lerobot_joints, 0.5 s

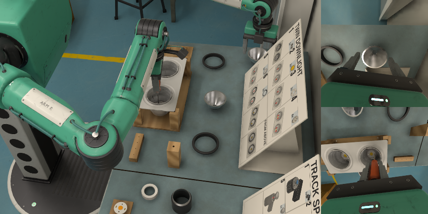R joints 83 28 -78 114 87 -100 79, 490 -59 950, 1 0 -100, 11 -99 0, 25. L joints 81 19 -79 41 -102 89 -79, 807 251 852, 0 0 -100, 98 -17 0, 87. Torso joints 572. Base. Camera 738 -957 1868, -18 65 -74, 98 19 -6
{"right_j1.pos": 83.3, "right_j2.pos": 27.9, "right_j3.pos": -78.0, "right_j4.pos": 113.7, "right_j5.pos": 87.3, "right_j6.pos": -100.3, "right_j7.pos": 78.5, "right_grip.pos": 22, "left_j1.pos": 80.9, "left_j2.pos": 19.5, "left_j3.pos": -78.5, "left_j4.pos": 41.2, "left_j5.pos": -102.1, "left_j6.pos": 88.8, "left_j7.pos": -79.0, "left_grip.pos": 79, "t1.pos": 571.8, "forward.pos": 0.0, "left.pos": 0.0, "turn_left.pos": 0.0}

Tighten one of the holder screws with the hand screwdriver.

{"right_j1.pos": 83.2, "right_j2.pos": 28.0, "right_j3.pos": -77.9, "right_j4.pos": 113.6, "right_j5.pos": 87.4, "right_j6.pos": -100.1, "right_j7.pos": 57.9, "right_grip.pos": 0, "left_j1.pos": 80.9, "left_j2.pos": 19.5, "left_j3.pos": -78.5, "left_j4.pos": 41.2, "left_j5.pos": -102.1, "left_j6.pos": 88.8, "left_j7.pos": -79.0, "left_grip.pos": 79, "t1.pos": 571.8, "forward.pos": 0.0, "left.pos": 0.1, "turn_left.pos": 0.0}
